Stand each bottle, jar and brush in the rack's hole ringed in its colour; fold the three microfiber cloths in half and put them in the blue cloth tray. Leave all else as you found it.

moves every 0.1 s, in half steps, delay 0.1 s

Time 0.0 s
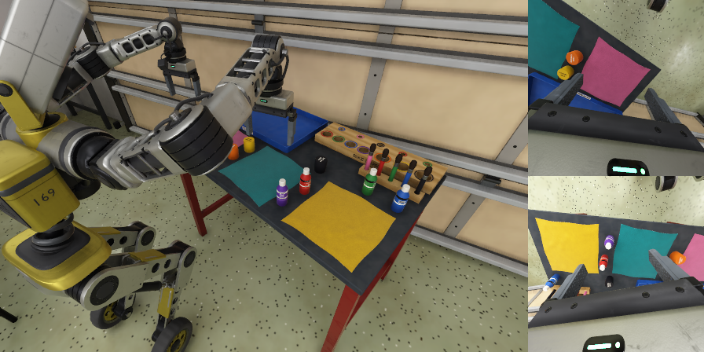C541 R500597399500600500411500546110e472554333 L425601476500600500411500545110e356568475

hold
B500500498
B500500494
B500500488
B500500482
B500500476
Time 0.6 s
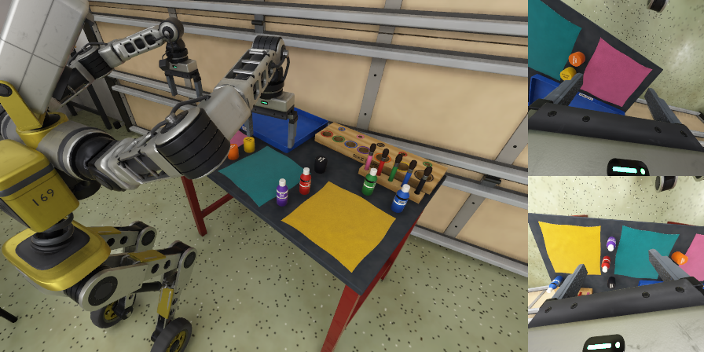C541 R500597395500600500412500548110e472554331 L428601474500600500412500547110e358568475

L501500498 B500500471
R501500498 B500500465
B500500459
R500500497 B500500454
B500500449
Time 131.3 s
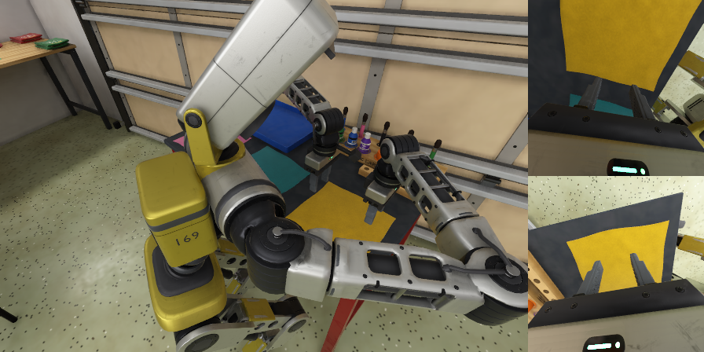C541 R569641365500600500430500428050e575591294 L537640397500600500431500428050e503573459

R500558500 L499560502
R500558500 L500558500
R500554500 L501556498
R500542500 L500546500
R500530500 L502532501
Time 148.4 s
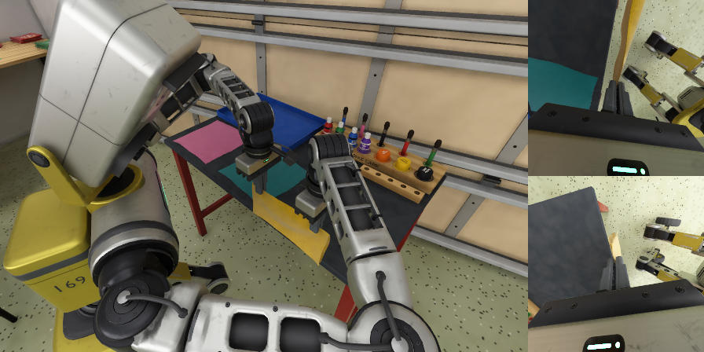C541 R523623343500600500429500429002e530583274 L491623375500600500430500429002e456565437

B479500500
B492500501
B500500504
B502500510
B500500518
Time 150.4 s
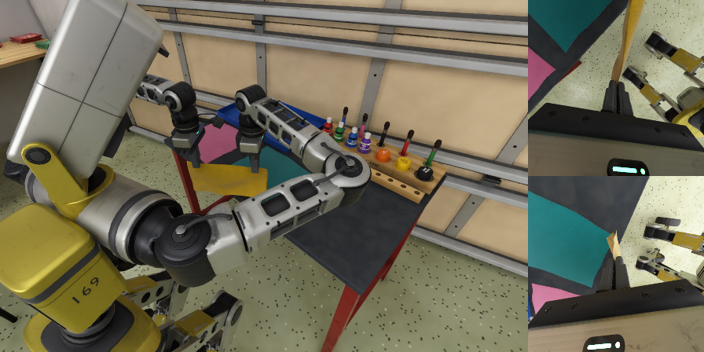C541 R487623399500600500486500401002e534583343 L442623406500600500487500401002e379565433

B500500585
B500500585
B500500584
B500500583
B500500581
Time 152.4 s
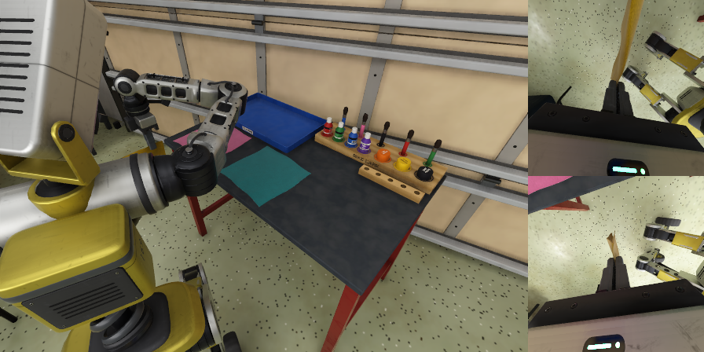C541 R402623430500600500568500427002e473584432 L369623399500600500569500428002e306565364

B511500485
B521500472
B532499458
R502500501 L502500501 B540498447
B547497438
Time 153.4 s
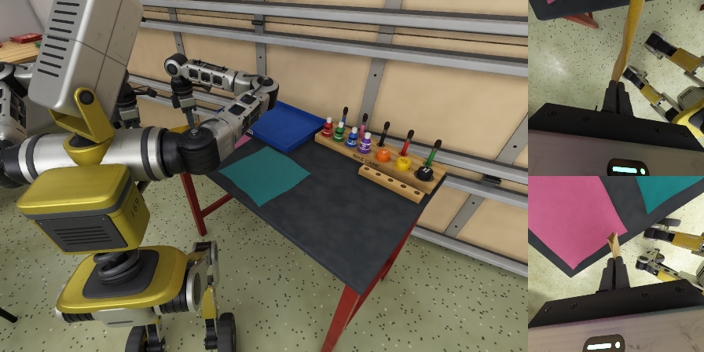C541 R432623464500600500537500407002e496583441 L390623447500600500538500407002e317565432

B547497436
R498500499 B541498444
B534499455
B525499467
B514499480
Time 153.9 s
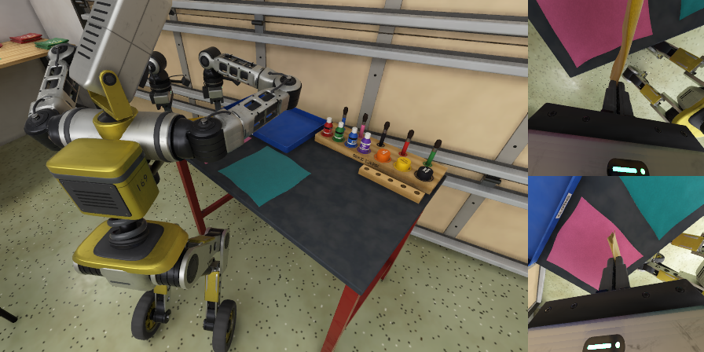C541 R454623479500600500517500401002e513584442 L409623471500600500517500402002e336565474

R498498499
R497498500 L497498497 B501500499
B501501499
B503501497
B504500495
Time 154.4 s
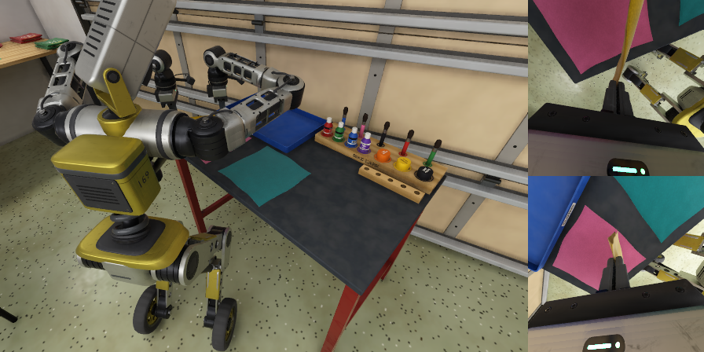C541 R457623480500600500514500401002e516584442 L412623474500600500515500401002e340565481

B505499494
B505500493
B506500492
B507500490
B508500489
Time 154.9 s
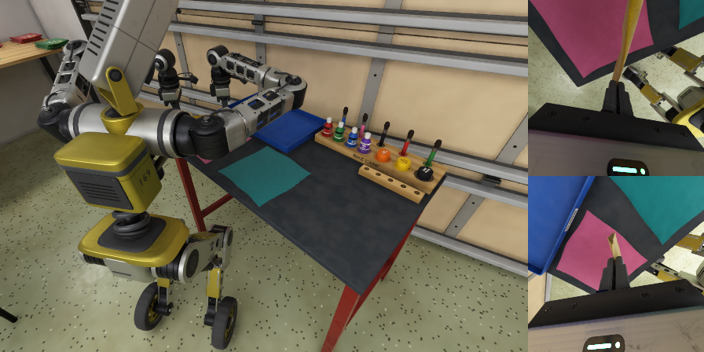C541 R459623481500600500512500401002e517584442 L414623476500600500512500401002e343565484

B508500489
B509500489
B509500488
B510500487
B510500486
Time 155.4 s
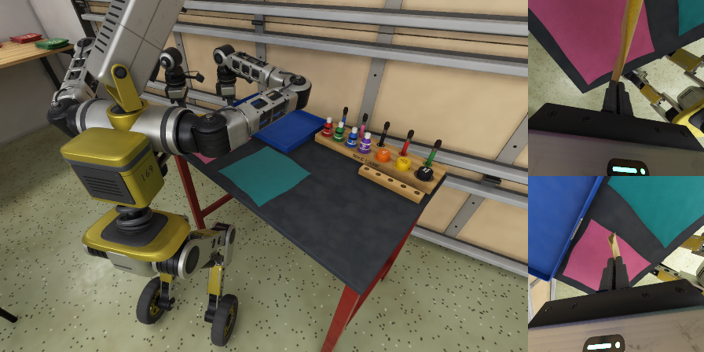C541 R464623484500600500508500400002e520584442 L419623480500600500508500400002e348565491

B510500486
B510500485
B511500485
B511500485
B511499486
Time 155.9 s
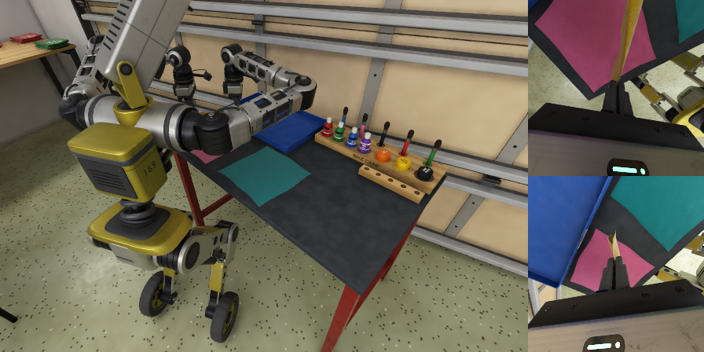C541 R471623486500600500502500400002e524584441 L425623485500600500502500400002e354565500

L500500500 B511499486
B511500486
B510500486
B510500486
B509500487
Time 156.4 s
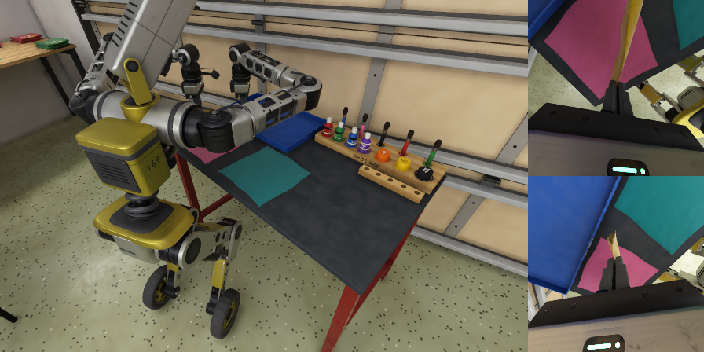C541 R477623488500600500497500400002e528584440 L432623489500600500497500400002e362565508

B509500488
B508500489
B508500490
B507500490
B507500491
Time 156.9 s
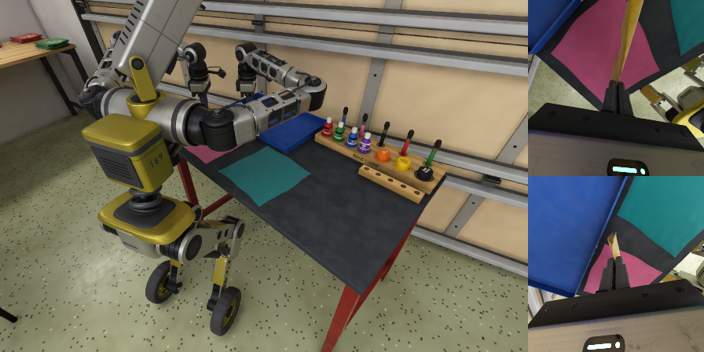C541 R482623489500600500492500400002e531584439 L437623492500600500493500400002e368565514

B506500493
B505500494
B503500495
B502500496
B502500497
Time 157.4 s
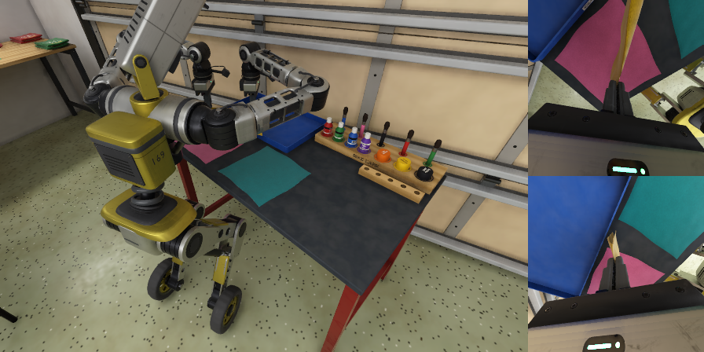C541 R485623490500600500490500401002e533584438 L440623494500600500490500400002e372565518

hold
hold
hold
hold
hold
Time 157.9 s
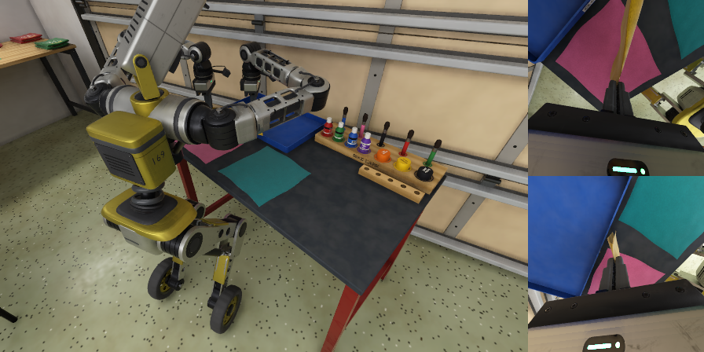C541 R486623490500600500490500401002e534584438 L440623494500600500490500401002e373565519

hold
hold
hold
hold
hold
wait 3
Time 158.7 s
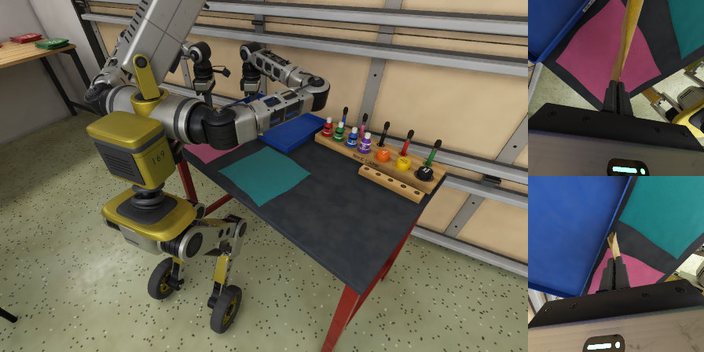C541 R486623490500600500490500401002e534584438 L440623494500600500490500401002e373565519

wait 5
B500500498
B500500487
B500500470
R501500498 B500500455
L501500498 B500500449
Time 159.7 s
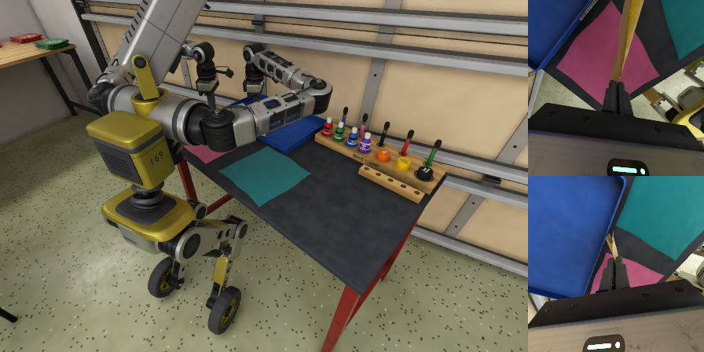C541 R490623485500600500484500401002e535584433 L445623493500600500484500401002e377565521

R501500498 B500500454
B500500468
hold
R497500503 L499500502 B502500499
B505500502
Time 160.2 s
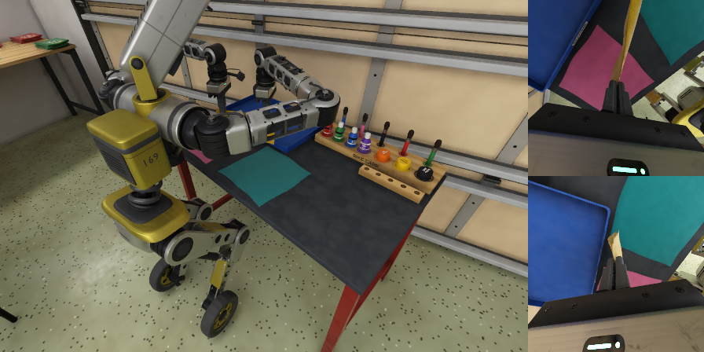C541 R498623476500600500472500404002e536584417 L454623489500600500473500404002e392565525

B507500501
B509500500
B509500500
B507500500
B505500500
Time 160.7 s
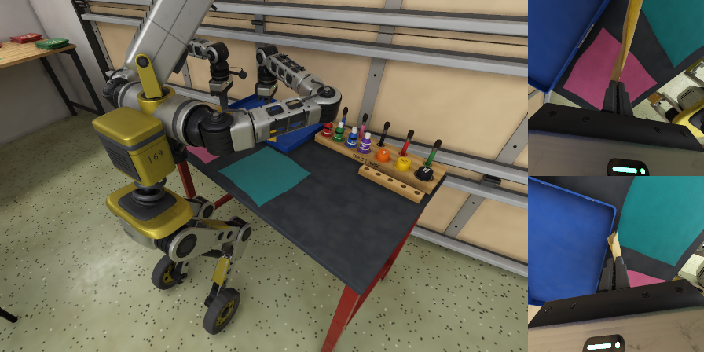C541 R500623480500600500473500404002e538584420 L456623492500600500473500404002e394565527

hold
hold
hold
hold
hold
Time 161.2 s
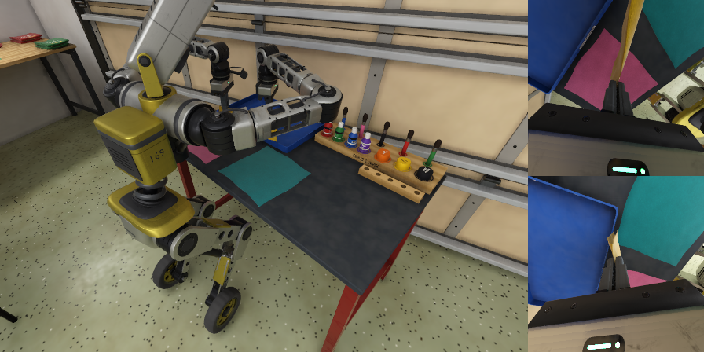C541 R501623480500600500473500404002e539584421 L457623493500600500473500404002e395565528

hold
hold
hold
hold
hold
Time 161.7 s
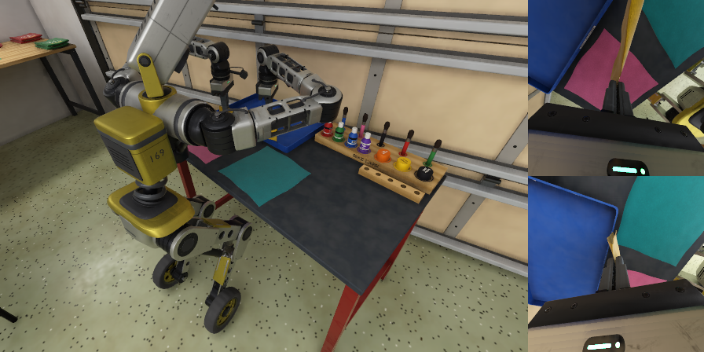C541 R501623480500600500473500404002e539584421 L457623493500600500473500404002e395565528

hold
hold
hold
hold
hold
hold
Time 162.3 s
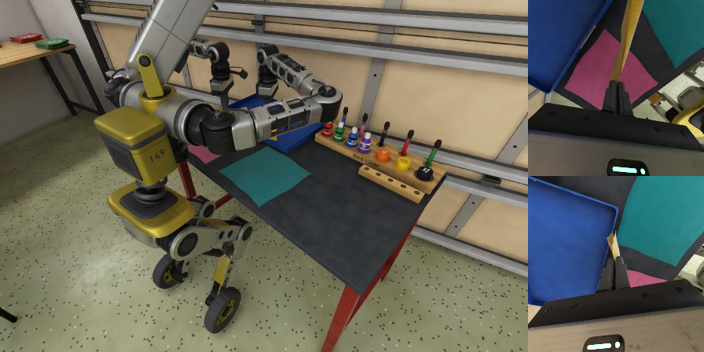C541 R501623480500600500473500404002e539584421 L457623493500600500473500404002e395565528

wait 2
R500500500500502500500 L501500506500502500500
R500500500503506500500 L504500511501506498500
R502500501503510500500 L506500521501510498500
R500500503503514500500 L509498528501514498500
R499500504503520500500 L512498533503520497500
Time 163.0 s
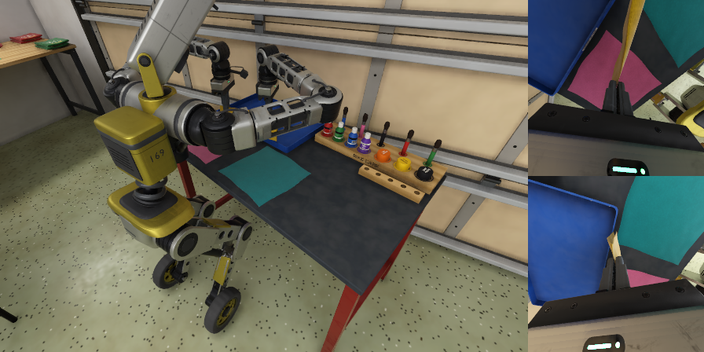C541 R501623480500600501469501405002e539584421 L458623495501600501469501405002e394566529

R499498504506524499500 L515500538504524495500
R498498506507528501500 L518498545505528497500
R495498506507532501500 L518498548505530497500
R495498506506532502500 L521498548505532497500
R494498508507532501500 L522498549505532497500
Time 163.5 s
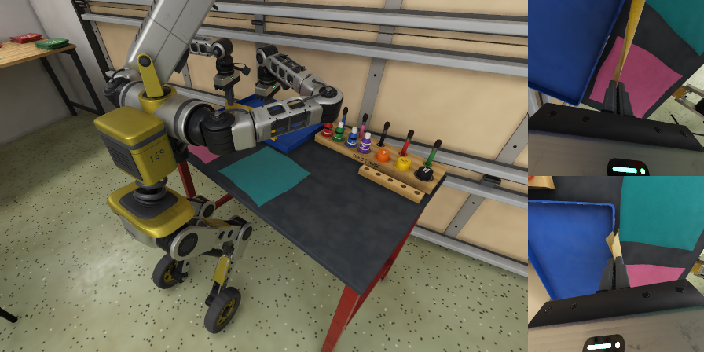C541 R500623482501600506447505415002e539584420 L462622506504600503448505415002e392569530

R492500509507532501500 L523498547505532497500
R490500510506532502500 L525500546505532497500
R491498511506532502500 L527500543505532497500
R491498511506532502500 L529500544505532497500
R490498512507532503500 L529498544507532498500
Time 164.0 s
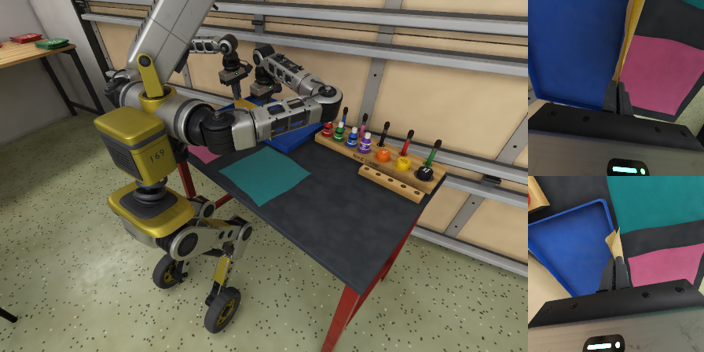C541 R498623484502599512422509438002e539583422 L469622520509599506423510436002e394572531

R489498514507532503500e497492507 L528498541507532498500
R487498516507530503500 L528498541507532498500
R486498517507530503500 L528500541508530496500
R485500519506532505500 L531500538508530496500
R485500519508532506500 L532498536507532498500
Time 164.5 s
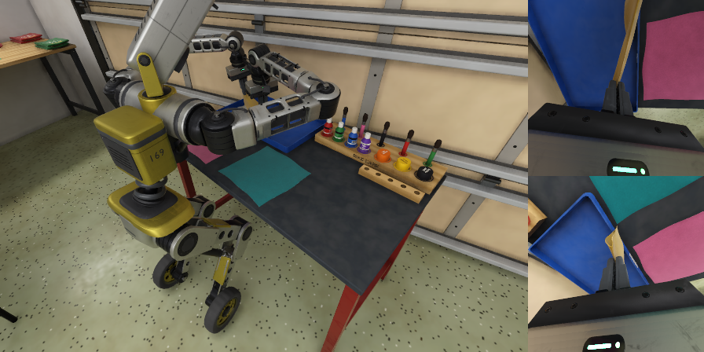C541 R495622488503598518409510461002e538582424 L476622530512599509410515459002e398573530

R485500521508532506500 L532498534508532499500
R484498523508532506500 L533498532508532499500
R484498523508532506500 L533500532510530498500
R485500524509530505500 L533500532510530498500
R486502527509530505500 L534502531510530498500
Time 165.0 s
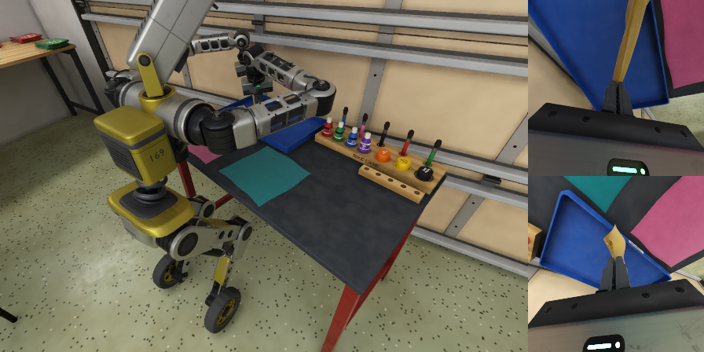C541 R490622494504597523401506491002e536582429 L485622539517598511402518488002e404575528

R487502528511530506500 L533502529510528498500
R485504529509530508500 L533504526510528498500
R485504529509528508500e489496517 L533504526513528497500
R485506531512528507500 L531506525513528497500e522504489
R486504533512528507500 L530506524513526497500
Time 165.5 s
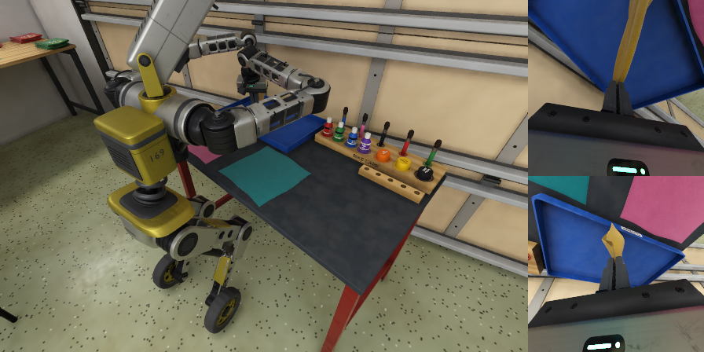C541 R486623502506595530402500519002e533583434 L494622546522596515403519517002e411577525

R488504534511528509500 L531504522513526497500
R491506534511528509500 L529508521513526497500
R489506535514528509500 L529506521513526497500
R490506538514528509500 L528506520514526499500
R491506539512526510500 L529508518514526499500
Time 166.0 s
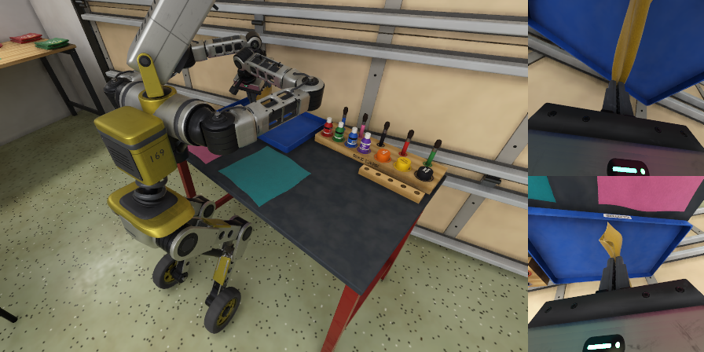C541 R483624511508592539411490544002e530584439 L502624552528594519411518542002e417578523

R493506538511526512500 L527508517514526499500
R491506536511524512500 L527506514514524499500
R491504534511522509500 L524504512511520499500
R495504529509520508500 L520504511510516500500
R495504525508516506500 L517504508508514499500
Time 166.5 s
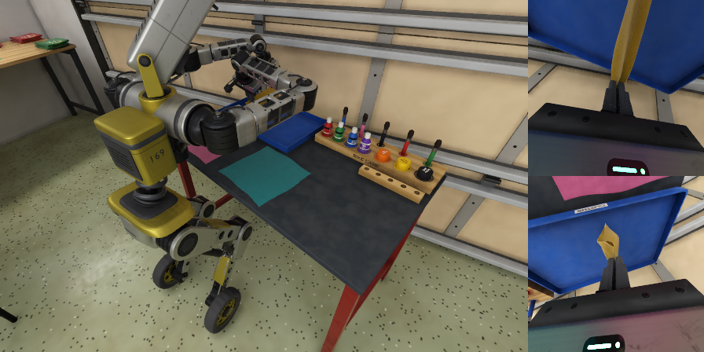C541 R481626522510588546426475563002e525587445 L509626557534591523424512564002e424581518

R496502517506510505500 L512502504506512499500
R496500512503506503500 L507502503506508499500
R498500506502504501500
hold
hold
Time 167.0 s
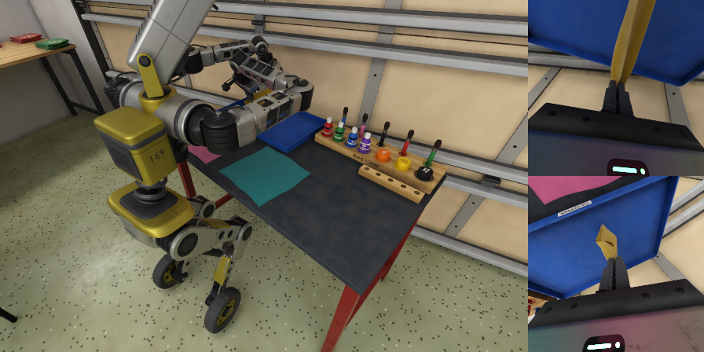C541 R480627526511587549432471567002e524588447 L512626558536590525429509570002e425582517

L502500501
hold
hold
hold
R497506500498498506500 L500506500499500502500
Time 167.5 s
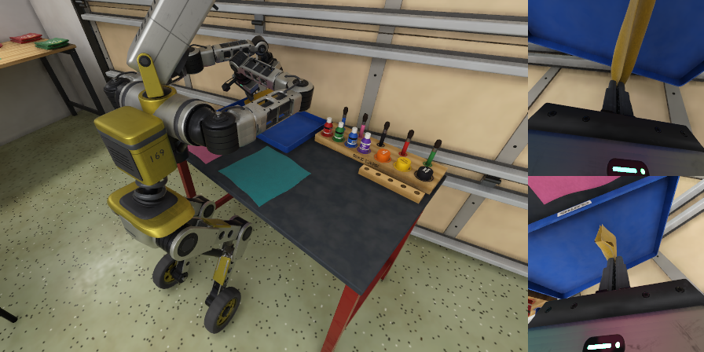C541 R480627526511587549432471567002e524588447 L512626558535590525429509570002e425582517

R496514502496496512500 L499514502497500503500
R496518502493494518500 L499518502497502503500
R494516501491494521500 L496516502496502505500
R494518501491494518500 L496516502498500506500
R495518503494494513500 L496516505499500504500
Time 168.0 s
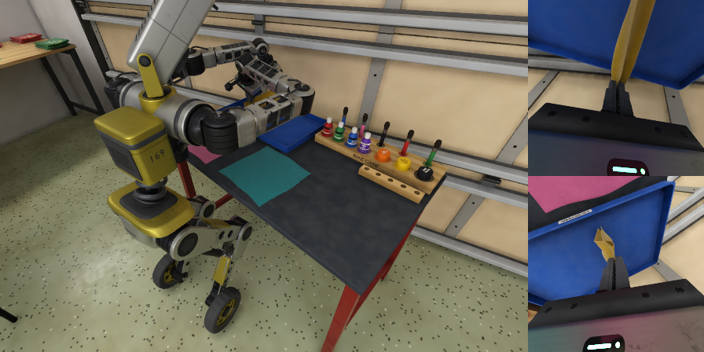C541 R479630526499590544433466566002e525592446 L511630558533592522429508570002e427583516

R493518505 L492518509
R492518507 L490518510
R487516510 L487516513
R484514513 L486514517
R483514517499500502500 L483512517
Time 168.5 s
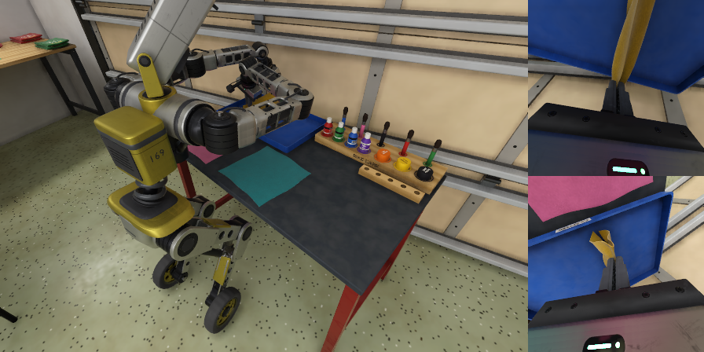C541 R477635528492590542434464566002e523595447 L509634560531592522429507570002e427585516

R481512520 L482512519
R478512521 L481514520
R479512519 L482516519
R481518518 L481518520
R482522519 L479522519
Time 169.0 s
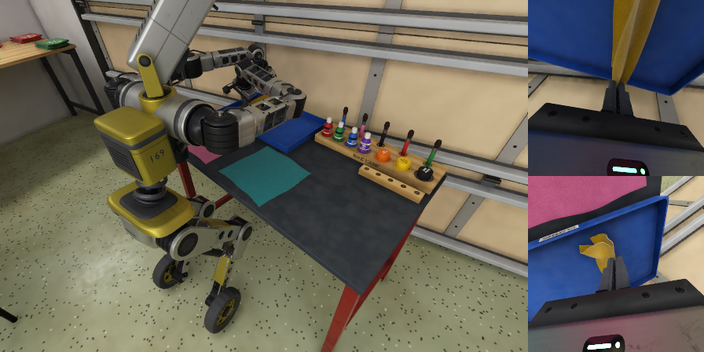C541 R472638533492591541434464566002e518597452 L504638565531592522429507570002e423587520

R481522518e480504515 L481524518
R482522516e481504513 L483524517
R482524516e481506513 L483524517
R483526515 L482526519
R482524516 L482524519
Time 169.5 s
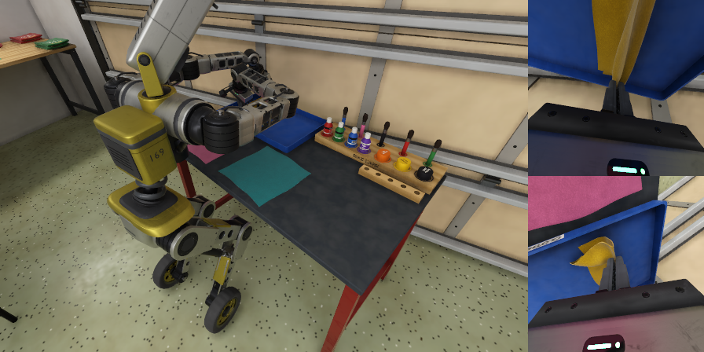C541 R467645538492591541434464566002e513599456 L499644570531592522429507570002e419590522

R483524517 L481524518
R481524518 L482524516
R479522519 L483524517
R481520518 L482522519
R481518518 L482520519
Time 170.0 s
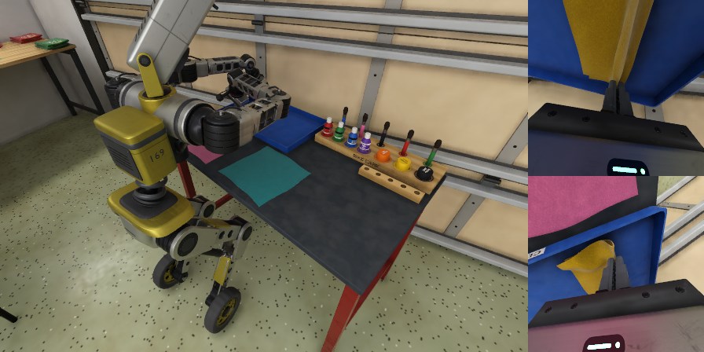C541 R462651542492591541434464566002e506602459 L494650575531592522429507570002e416594524

R482514519 L485514519
R483512517 L485510519
R485508516 L485506519
R485506516 L485506516
R485504516 L485506516
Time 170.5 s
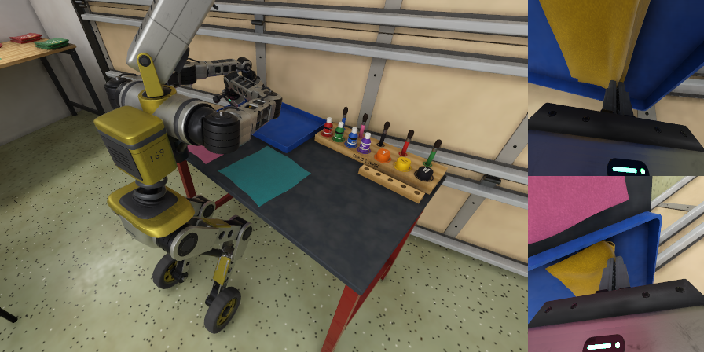C541 R458655547492591541434464566002e499604463 L490654580531592522429507570002e414596525

R486504514 L485508516
R487504513 L486506514
R488504511 L488504511
R492502507 L494502508
R497502503
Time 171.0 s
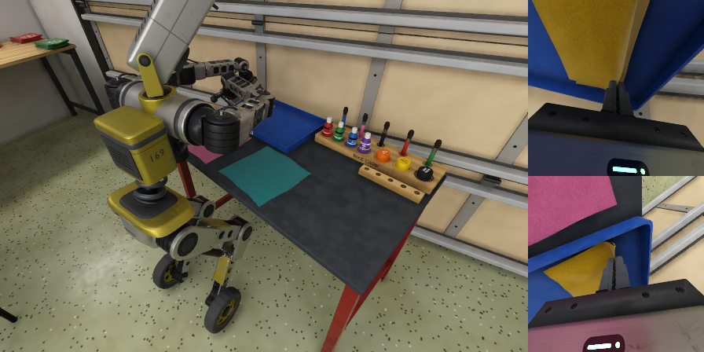C541 R454656551492591541434464566002e493604465 L485656584531592522429507570002e413597525

L501500498
hold
hold
R501500498500500500528 L500500500500500500528
hold
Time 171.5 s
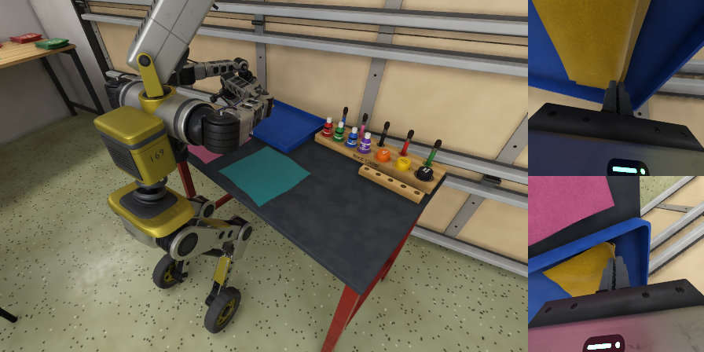C541 R454656551492591542434464566002e493604465 L485656584531592522429507570002e413597525

R500500500
hold
hold
hold
R495498503 L495498503
R491494508 L490494510
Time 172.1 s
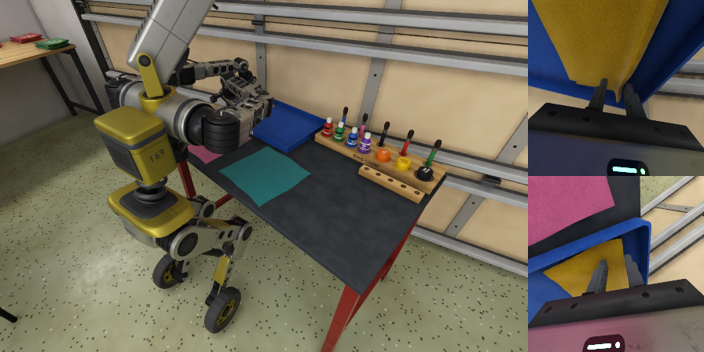C541 R454656551492591542434464566030e493604465 L485656584531592522429507570030e413597525

R488488511 L488488511
R491482511 L490482510
R494474508 L492472507
R495464503 L496464502
R500456490501500498500 L499458492499498502500
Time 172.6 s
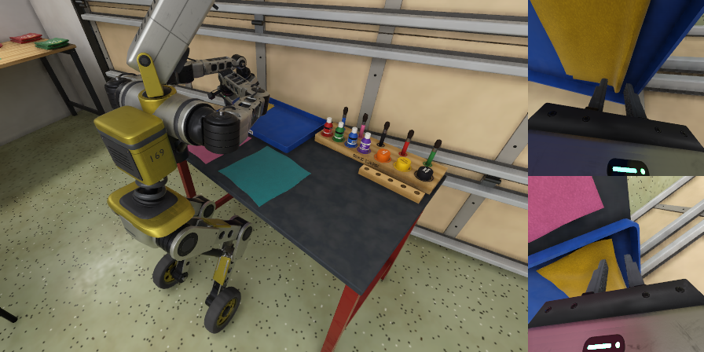C541 R451653554492591541434464566030e489602467 L483652586531592522429507570030e411595527

R505450475500498497500e533470494 L501452480497496500500
R507446462500494497500 L500448469498494499500
R506448451498490496500 L496448461496492499500
R505458440496484492500 L486460457492484501500
R503474430493476489500 L474476456489478501500
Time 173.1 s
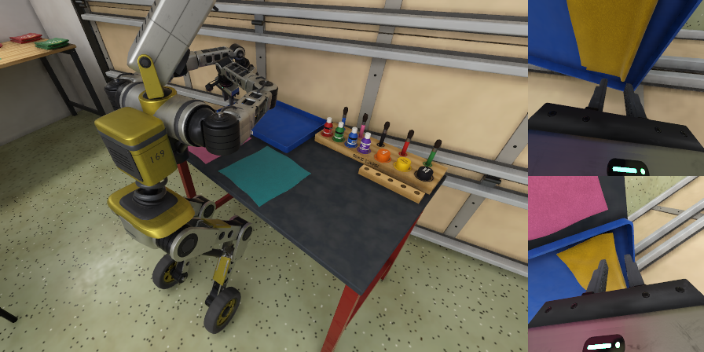C541 R452638544492591541429466562030e500594464 L482638579530593521425509566030e402587530

R502488427492470488500 L466490457486474501500
R504496428490468487500 L466494457486472501500
R505500430490468487500 L464496455485470503500
R506500433490468487500 L461494456485470503500
R507498434490470487500 L461496453487472503500
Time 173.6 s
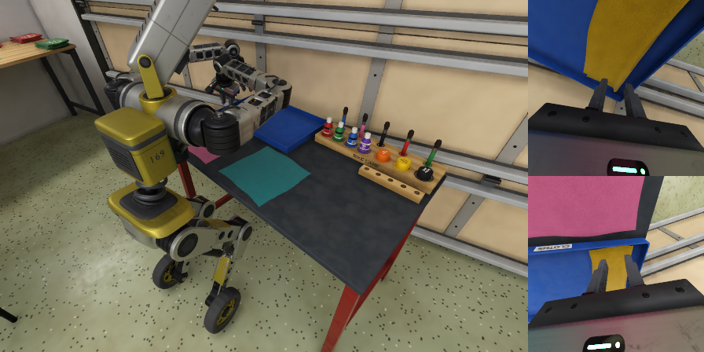C541 R453635525493594533412479542030e510592458 L473635567524596517411515543030e391584533

R507496434489470488500e525484482 L461498450487472503500e461486504
R508496437490468490500 L461496450486470504500
R505496440490468490500 L461492450488470506500
R505498443489468491500 L459498449489470504500
R506500445489468491500 L458500450489470504500
